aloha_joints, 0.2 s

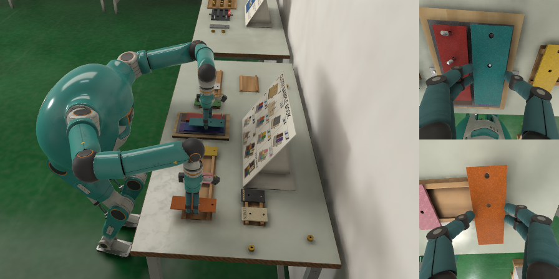R joints 121 90 -82 88 104 -94 108, 545 -400 902, 0 0 -100, 12 -99 0, 51, tips 0 -34 145, 12 34 147, -12 34 147. L joints 125 50 -70 97 -79 98 -6, 499 45 908, 0 0 -100, 13 -99 0, 51, tips 0 34 145, 12 -34 147, -12 -34 147. Torso joints 331. Base. Camera 733 -1143 1813, -14 76 -64, 98 19 1
[2.180, 0.866, -1.215, 1.694, -1.373, 1.705, -0.107, 0.41, 0.000, 0.034, 0.145, 0.012, -0.034, 0.147, -0.012, -0.034, 0.147, 2.112, 1.572, -1.424, 1.530, 1.812, -1.635, 1.885, 0.41, 0.000, -0.034, 0.145, 0.012, 0.034, 0.147, -0.012, 0.034, 0.147, 0.331, 0.000, 0.000, 0.000]

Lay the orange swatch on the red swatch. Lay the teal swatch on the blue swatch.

[2.171, 0.869, -1.218, 1.702, -1.380, 1.698, -0.106, 0.29, 0.000, 0.023, 0.143, 0.012, -0.026, 0.146, -0.012, -0.025, 0.146, 2.113, 1.572, -1.424, 1.530, 1.812, -1.635, 1.885, 0.29, 0.000, -0.023, 0.143, 0.012, 0.024, 0.145, -0.012, 0.025, 0.145, 0.331, 0.000, 0.000, 0.000]
